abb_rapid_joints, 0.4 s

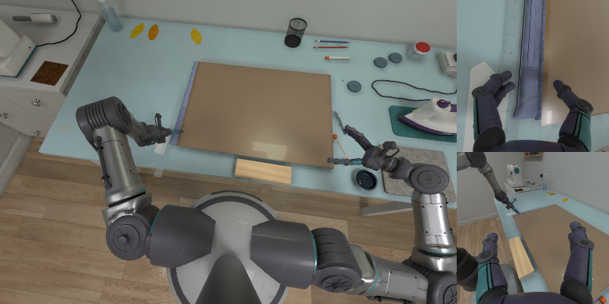R joints 143 111 52 121 -39 -58 30, 277 -239 293, 43 87 -23, 90 -43 5, 83, tips 0 -50 96, 8 49 97, -8 49 97. L joints 110 28 -7 95 105 -30 -38, 385 272 26, 52 -31 -80, -4 -94 34, 48, tips 0 31 96, 8 -30 97, -8 -27 96. Torso joints 304. Camera 36 7 758, 37 5 -93, 14 -99 0
T_ROB_R: MoveAbsJ [142.7,110.8,52.1,120.6,-38.5,-58.3,30.0], vmax, fine, tool0;
T_ROB_R: g_MoveTo 83.2;
T_ROB_R: Set_thumb [0.0,-49.8,96.1];
T_ROB_R: Set_index [7.6,49.0,96.9];
T_ROB_R: Set_middle [-7.6,49.0,96.9];
T_ROB_L: MoveAbsJ [109.6,27.8,-6.6,95.0,105.5,-29.8,-37.6], vmax, fine, tool0;
T_ROB_L: g_MoveTo 48.3;
T_ROB_L: Set_thumb [0.0,31.0,95.7];
T_ROB_L: Set_index [7.6,-30.3,96.9];
T_ROB_L: Set_middle [-7.6,-26.9,96.3];
Set_torso [304.5];

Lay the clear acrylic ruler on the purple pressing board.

T_ROB_R: MoveAbsJ [142.7,110.7,52.0,120.7,-38.6,-58.2,30.0], vmax, fine, tool0;
T_ROB_L: MoveAbsJ [111.2,28.4,-10.4,103.0,112.4,-34.7,-47.2], vmax, fine, tool0;
T_ROB_L: g_MoveTo 53.6;
T_ROB_L: Set_thumb [0.0,31.3,95.4];
T_ROB_L: Set_index [7.6,-31.4,97.0];
T_ROB_L: Set_middle [-7.6,-38.5,96.2];
